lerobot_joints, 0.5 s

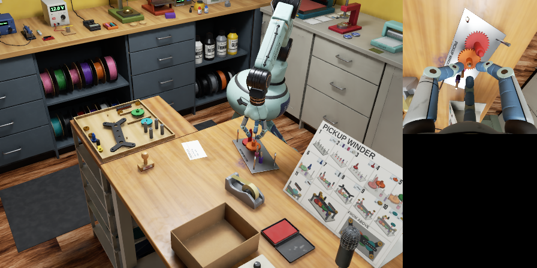R joints 81 33 100 13 48 -131, 58 -505 897, 0 2 -100, 76 65 1, 27, tips 0 -22 146, 18 11 147, -19 10 147. Torso joints 233. Base. Camera 502 -1824 1824, -38 73 -56, 88 47 1
{"j1.pos": 81.2, "j2.pos": 33.1, "j3.pos": 99.6, "j4.pos": 13.2, "j5.pos": 47.7, "j6.pos": -130.7, "grip.pos": 19, "thumb_x.pos": 0.0, "thumb_y.pos": -21.5, "thumb_z.pos": 146.2, "index_x.pos": 18.5, "index_y.pos": 10.7, "index_z.pos": 146.6, "middle_x.pos": -18.6, "middle_y.pos": 10.5, "middle_z.pos": 146.9, "t1.pos": 233.4, "forward.pos": 0.0, "left.pos": 0.0, "turn_left.pos": 0.0}

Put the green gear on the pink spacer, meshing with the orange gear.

{"j1.pos": 81.6, "j2.pos": 30.9, "j3.pos": 98.1, "j4.pos": 12.2, "j5.pos": 51.8, "j6.pos": -129.8, "grip.pos": 19, "thumb_x.pos": 0.0, "thumb_y.pos": -21.6, "thumb_z.pos": 146.2, "index_x.pos": 18.7, "index_y.pos": 10.6, "index_z.pos": 146.6, "middle_x.pos": -18.5, "middle_y.pos": 10.3, "middle_z.pos": 147.0, "t1.pos": 233.4, "forward.pos": -0.1, "left.pos": 0.1, "turn_left.pos": 0.0}
